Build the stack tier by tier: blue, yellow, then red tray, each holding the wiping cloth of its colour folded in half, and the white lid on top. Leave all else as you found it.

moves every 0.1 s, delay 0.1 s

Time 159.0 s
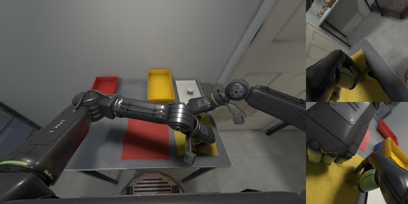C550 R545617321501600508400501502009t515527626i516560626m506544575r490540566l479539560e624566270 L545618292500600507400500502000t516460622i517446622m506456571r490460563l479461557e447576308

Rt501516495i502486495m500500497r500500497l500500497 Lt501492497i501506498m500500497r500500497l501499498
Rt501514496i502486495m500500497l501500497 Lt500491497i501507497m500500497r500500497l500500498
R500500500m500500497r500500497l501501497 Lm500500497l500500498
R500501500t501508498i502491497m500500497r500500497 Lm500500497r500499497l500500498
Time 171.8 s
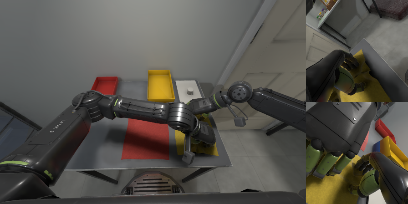C550 R546618320500600508400499506048t515515624i521578625m504578625r487578622l473581609e625566268 L545618292501600507400501505047t515484624i521422625m504422625r487421622l472420609e447576308

R500501499499500501500t500501500 L499501499
hold
Rt500501501
Li501499500
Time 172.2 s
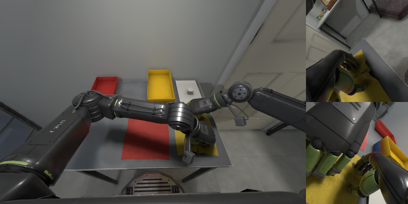C550 R546618320499600507400498506047t515516624i521578625m504578625r487578622l473581609e625566268 L545617292501600507400501505047t515484624i521423625m504422625r487421622l472420609e447576308

Rt501501501
hold
Rt500506500i500495500m500495500r500495500l500496500 Lt500495500i500504500m500505500r500505500l500505500
R499501499
Ri500495500r500495500l500496500 Lr500505500l500505500
Rt500506499i500495500m500496500r500495500l500495500 Lt500496500i500505500m500505500r500505500l500505500
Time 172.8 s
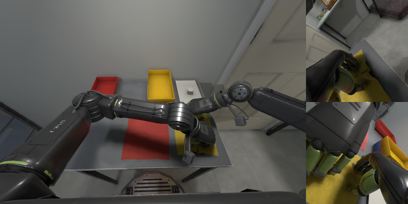C550 R546617320499600507400499506042t515517625i521574625m504575625r487575622l473578609e625566268 L545617292501600507400501505042t515481624i521423625m504426625r487425622l472423609e447576308

R498500499t500506499i500495500m500496500r500495500 Lt500496500r500505500l500505500
Ri500495500m500496500r500495500l500495500 Li501500500m500505500r500505500l500505500
Rt501506500i500495500m500496500r500495500l500495500 L498502499t500496500m500505500r500505500l500505500
Ri500495500m500496500r500495500l500495500 Lt500496500r500505500l500505500
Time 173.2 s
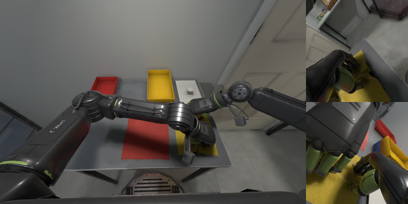C550 R546617320499600507400499506034t514520624i521569625m504570625r487569622l473572609e625566268 L545617292502600507400501505035t515477624i521424625m504431625r487431622l472429609e446577308

R499501499t501506500i500495500m500496500r500495500l500495500 Lt500496500m500505500r500505500l500505500
Rt501507500i500495500m500496501r500494500l500495500 L499501499t500495500m500505500r500506500l500505500
Rt501503499i500495500m500496500r500494500l500495500 L499501499t500495500i499500500r500506500l500505500
R499500499i500494500m500495500r500494500l500495500 Lt500494500m500505500r500506500l500505500
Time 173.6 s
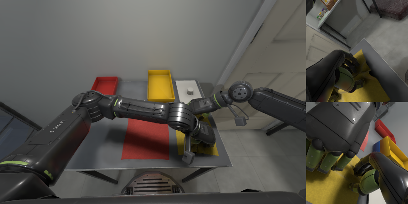C550 R547617320499600507400499506028t514520625i521563626m504565625r487562622l472566609e625566268 L545617292501600507400501505031t515475625i521423625m504437625r487437622l472435609e447576308

Ri500494500m500494500r500494500l500495500 Lt500493499m500505500r500506500l500505500
Ri500494500m500495500r500494500l500495500 Lt500492499m500505500r500506500l501505500
R500501500i500493499m500495500r500494500l500494500 L500501499t500492499i501500500m500505500r500506500l501505500
Ri500492499m500494499r500494500l500494500 Lm500505500r500506500l500505500
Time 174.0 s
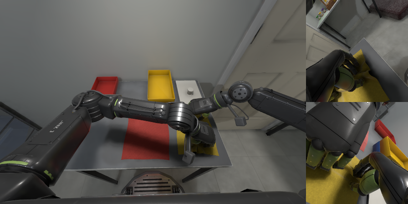C550 R546617320499600507400498506020t515523624i521558626m504559626r487555622l472560609e626566267 L545617292501600507400500505026t515473625i520422625m504443625r487444622l472442609e447576308

Ri500492499m500495500r500494500l500494500 Lt500493499m500505500r500506500l500505500
R501501499i500497499m500495500l501494500 Lt500493500m500505500r500505500l500505500
Rm500495500l501495500 Lm500505499l500505500
Rm500495500 Lt501492499m500506499
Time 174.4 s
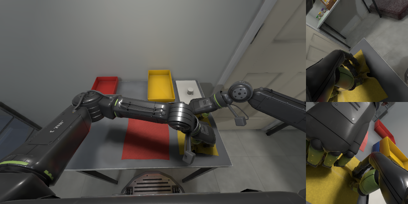C550 R546617320498600507400498506015t515523624i522553626m504553625r487548622l472552610e626566268 L545617292501600507400500505019t514469625i521423625m504448626r487452622l472448609e447576308

Rt500503500i499497499m500499500 Lt501489499
Rt500510499i499493498m500499499
Rt501517497i499489497m500498498 Lt501490499
Rt501519496i499487496m501495498 Lt501487498
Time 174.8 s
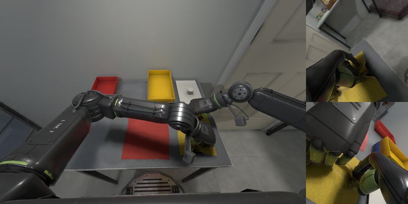C550 R546617320498600507400498506010t515526624i521553626m504549625r487547622l473549609e626566268 L545617292501600507400500505014t514467626i521423625m504452625r487453622l472451609e447576308

Rt501514496
Rt501513496i499490496m500495499 Lt501490497i500502500r500490500l500493500
Rt501514496 Lt502484494i500505499m500504498l500490500
Ri499490496 Lt502478492i499509499m500506497r500492500
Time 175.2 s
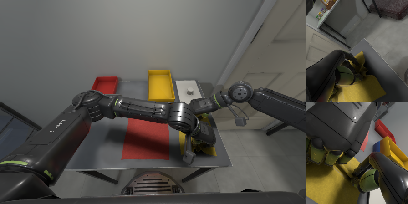C550 R547618320499600507400498506000t515533623i521548625m504547624r487547622l473549609e626566267 L545617292501600507400500505011t515463626i521423625m504452626r487451622l472450609e447576308

Rt501515495m501496498 Lt502477491i499508499
Rt501516495 Lt501482493
L499500499m502507497r500501500l501501500
Li500502500
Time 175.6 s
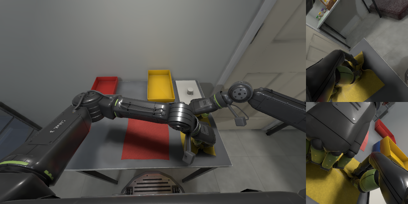C550 R546618320499600507400498506000t516534623i521548625m504546625r487547622l473549609e625566267 L545618292501600507400500506000t518450622i520431624m503452626r487443622l472441609e447576308

hold
hold
hold
Lt498489495
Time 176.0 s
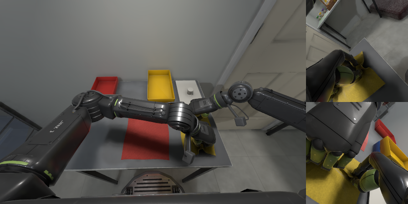C550 R546618320499600507400498506000t516534624i521548625m504546625r487547622l473549609e625566267 L545617292501600507400501505000t519450622i520432625m505451626r487444622l473442609e447576308

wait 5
L499500498
hold
hold
Lm500507496
hold
hold
hold
hold
R499498499 L498498498
R499496499 L498495499
R499494500 L499494499t498490496
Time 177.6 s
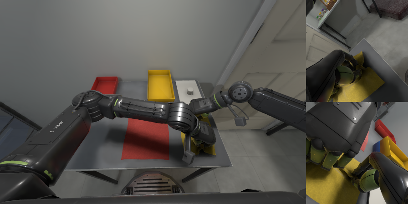C550 R546617320499600507400498506000t516534624i521548625m504546625r487547622l473549609e625566267 L545617292501600507400501506000t519449622i520432625m504451626r487444622l473443609e447576308

R499492500 L500493499
R499489499 L500490499
R499487499 L499487499i500504499
R499486498 L499485499
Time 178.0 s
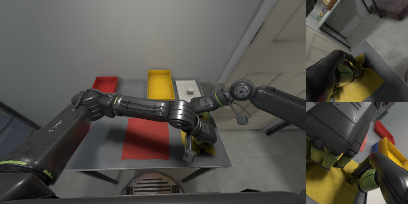C550 R546615320499600507400498506000t516534624i521548625m504546625r487547622l473549609e625565267 L545614292501600507400501506000t518445621i520430625m505455624r487444622l473443609e447575309

R499485499 L499485498
R500484499 L499485498
R500484498 L499485499
R499485498 L499486499
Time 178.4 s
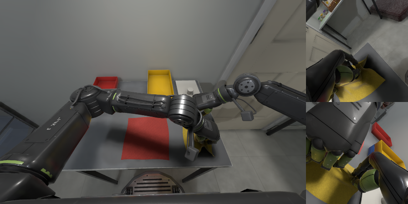C550 R546609320499600507400498506000t516534624i521548625m504546625r487547622l473549609e626563267 L545608292501600507400501505000t518445621i520429625m505456624r487444622l473443609e447571310

R498487499 L499487499
R499492499 L499491499
R499496499
hold
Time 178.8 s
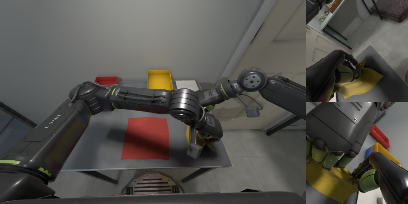C550 R546604319499600507400498506000t516534624i521548625m504546625r487547622l473549609e626562268 L545604291501600507400501506000t518445621i520429625m505456624r487444622l473443609e448569310

hold
R499494499 L499494500
R498488500501500500500 L498487500
R497480501501499500500 L497479500
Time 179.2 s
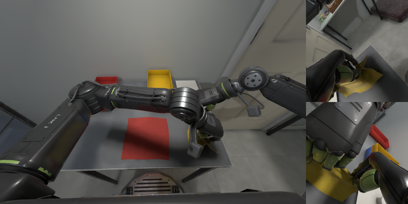C550 R546602319499600507400498506000t516534624i521548625m504546625r487547622l473549609e626562268 L545602292501600507400501505000t518445621i520429625m505456624r487444622l473443609e448568310

R496474502501499499500 L495473501
R494470503502499499500 L494471503
R492470504 L493471504500499501500
R488470506 L490470505
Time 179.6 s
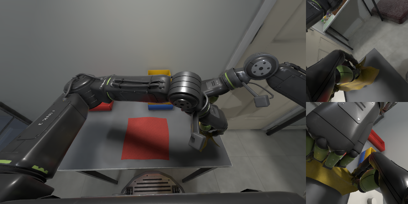C550 R544591321499600509400499505000t516534624i521548625m504546625r487547622l473549609e625560271 L543591293501600507400501505000t518445621i520429625m505456624r487444622l473443609e448563312

R484470507501500499500 L485469507
R479471509e486491525 L481471510
R477474510501499500500e483490526 L478475512
R477480512e483492524 L477481513
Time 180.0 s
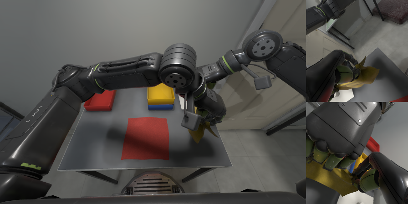C550 R537579324500599510400499504000t516534624i521548625m504546625r487547622l473549609e620557280 L536579297500600507400500505000t518445621i520429625m505456624r487444622l473443609e444556312

R478486514501500500500e482495523 L477487514500499500500
R478491515501500500500 L477492515
R477493516501499500500 L477494516500499500500
R476494517502499500500 L477495517
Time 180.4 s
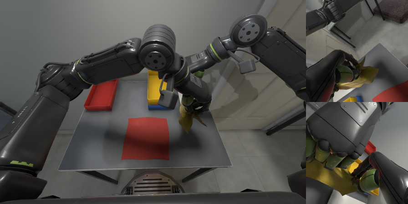C550 R528574331499599511400499503000t516534624i521548625m504546625r487547622l473549609e612555291 L527574303500600507400500504000t518445621i520429625m505456624r487444622l473443609e435554312

R475496518 L476495519500499500500
R474495520501499500500 L475495521
R474494521501499500500 L474495521
R475495522502499500500 L474496522500499500500
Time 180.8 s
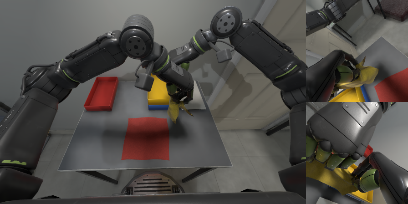C550 R518572340499599512400499502000t516534624i521548625m504546625r487547622l473549609e602554300 L517572312501600507400501503000t518445621i520429625m505456624r487444622l473443609e425555310

R475496522 L475497522
R476496523 L477497522500499500500
R478497523502499500500 L478497523
R480498523 L478498524500499501500
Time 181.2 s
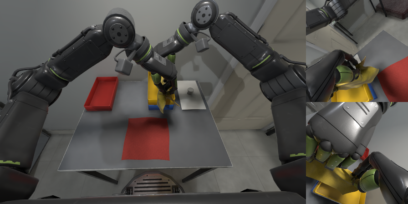C550 R507571350499599513400499501000t516534624i521548625m504546625r487547622l473549609e590552307 L506571322501600507400501501000t518445621i520429625m505456624r487444622l473443609e418556307

R481498523502499500500 L479499524
R481498524e473492510 L481500524500499500500e495501498
R481499525502499500500 L482500524500498500500e492498497
R481501525502499500500 L482500525
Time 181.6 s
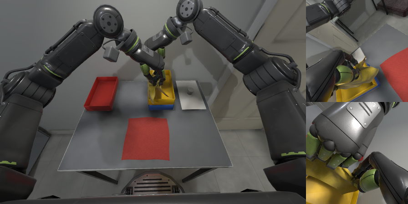C550 R499570360499599515400500499000t516534624i521548625m504546625r487547622l473549609e579549312 L498571333500600506400500500000t518445621i520429625m505456624r487444622l473443609e414557305

R482501525502499500500 L482500526501499500500
R484501524502499500500 L484501525501499500500
R486501522502499500500 L485502522
R489501517 L489501517500499500500
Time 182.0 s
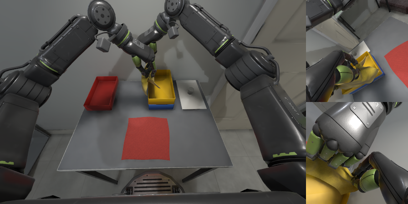C551 R492571371499599517400500498000t516534624i521548625m504546625r487547622l473549609e565547315 L490571344500600507400500498000t518445621i520429625m505456624r487444622l473443609e412556305

R493501511 L493500511
R497500504 L498500504
R500499500 L500499500
R501499499501500500500
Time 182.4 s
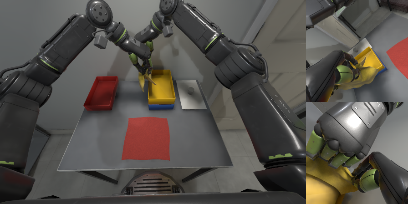C551 R489571376499598518400500497000t516534624i521548625m504546625r487547622l473549609e557545315 L488572349500600506400501497000t518445621i520429625m505456624r487444622l473443609e412556305

R501499499
hold
hold
R502499498 L502499499
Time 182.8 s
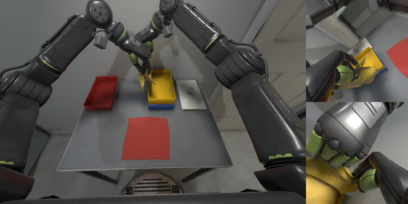C551 R489571376499598518400500497000t516534624i521548625m504546625r487547622l473549609e557545315 L488572349500600507400501497000t518445621i520429625m505456624r487444622l473443609e412556305

hold
hold
hold
hold
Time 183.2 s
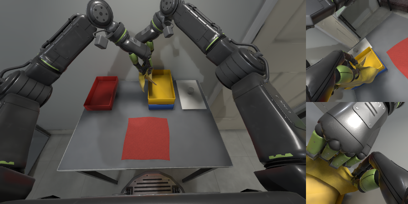C551 R489571376499598518400500497000t516534624i521548625m504546625r487547622l473549609e558545315 L488572349500600507400500497000t518445621i520429625m505456624r487444622l473443609e412556305

hold
hold
R499499499 L498499498
R498500499 L495500498500501500500
R496501499500501500500 L490501498
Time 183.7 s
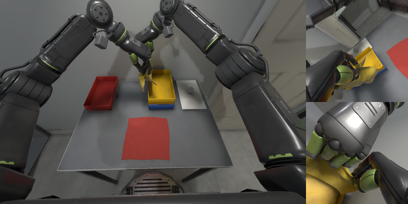C551 R489571376499598518400500497000t516534624i521548625m504546625r487547622l473549609e557545315 L488572349500600507400500497000t518445621i520429625m505456624r487444622l473443609e412556305

R494503499499502501500 L486502498500502500500
R493504498499503501500 L485504498500503500500
R494505499500503500500 L486505498500503501500
R495506499500503500500 L488506498500502501500
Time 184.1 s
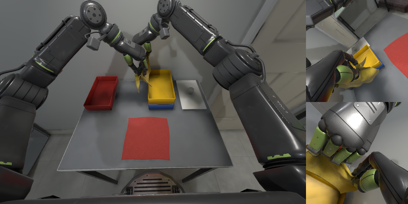C551 R486573376499599517400499500000t516534624i521548625m504546625r487547622l473549609e556546315 L482573348501600507400501500000t518445621i520429625m505455624r487444622l473443609e409557303

R495506499 L490507498500502501500
R495507499500502501500 L491508498500502501500
R496509499500502501500e500503500 L492508498500502500500
R497511499500502500500 L493510498500502500500
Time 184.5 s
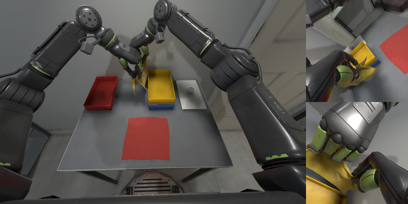C551 R483576375499599517400499503000t516534624i521548625m504546625r487547622l473549609e555548315 L477577348500600507400499504000t518445621i520429625m504455624r487444622l473443609e406559301

R497511499501502500500 L494512499
R497512499 L495513499500501500500
R499513499500501501500 L497514499500501500500
R501513499 L500515499e498505497
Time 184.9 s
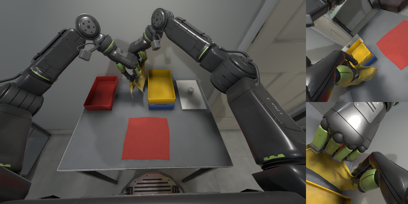C551 R481581375499599517400498506000t516534624i521548625m504546625r487547622l473549609e556550315 L475582348500600507400500506000t518445621i520429625m504454625r487444622l473443609e404562300

R503514499500501500500 L503516499500501501500
R504513500 L505514499
R504512499 L508512499500500500500
R505506499500499500500 L510506499500499500500
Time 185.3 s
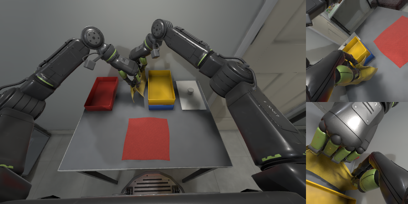C550 R481588375499599517400498507000t516534624i521548625m504546625r487547622l473549609e557555315 L475589348500600507400499508000t518445621i520429625m504455624r487444622l473443609e404566299

R507502498500498500500 L511502498500498500500
R509500498500497500500 L513500498500497500500
R511500498500497499500 L516499498500497500500
R513500499500497499500 L518499499500497500500
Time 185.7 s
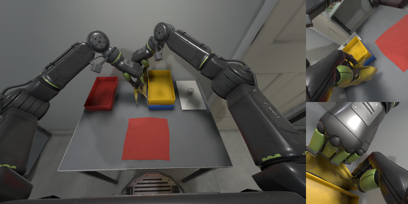C551 R484591375499599517400498505000t516534624i521548625m504546625r487547622l473549609e559556315 L479592348500600507400499505000t518445621i520429625m505455624r487444622l473443609e406567300

R513500499500497500500 L517499499501497500500
R513500499 L516499499
R514499499501498501500 L516498498500498501500
R515499499500498502500 L516498499500498503500
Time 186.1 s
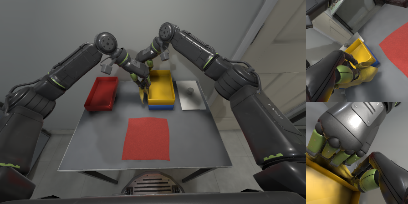C551 R489591375499599517400499501000t516534624i521548625m504546625r487547622l473549609e562557315 L486592348499600507400499501000t518445621i520429625m505456624r487444622l473443609e410567302

R515500499500498502500 L517499499500498504500
R516500500500498502500 L517500499500498504500
R516500500500499503500 L517500498500499504500
R514500500500499503500 L515500498500499505500
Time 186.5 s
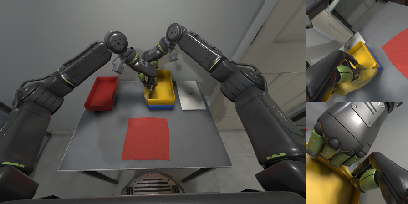C551 R496592375496598517400496498000t516534624i521548625m504546625r487547622l473549609e567559314 L493592348494600507400494498000t518445621i520429625m505456624r487444622l473443609e415565305

R512501500500499503500 L514500499500499505500
R511502499500499503500 L512501499501499505500
R511503499500500503500 L511502499501500505500
R510503500500500503500 L510502499500500506500
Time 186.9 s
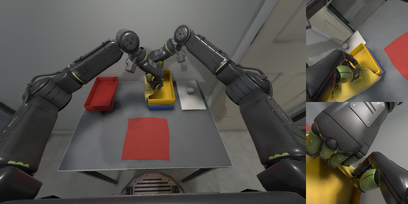C551 R501593376491598517400491497000t516534624i521548625m504546625r487547622l473549609e572562312 L499593348487599507401487497000t518445621i520429625m505455624r487444622l473443609e422563308

R509504499500500503500 L510503499500500506500
R509505499500500503500 L509504499500500506500
R509505499500500503500 L508504499500500506500
R509505499500500503500 L509505499500500506500
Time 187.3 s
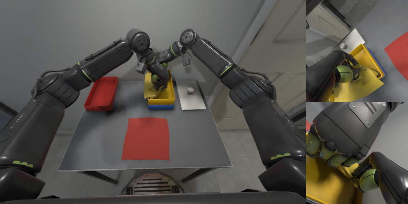C551 R505595376486598517401487497000t516534624i521548625m504546625r487547622l473549609e576565311 L503594348478597507402478497000t518445621i520429625m505456624r487444622l473443609e429561310

R509505499500500504500 L510505499500500505500e515494503
R508506498500500504500 L509506500500500505500
R508507498500500503500 L507507500500500505500
R505505499500500502500 L506506499500500504500
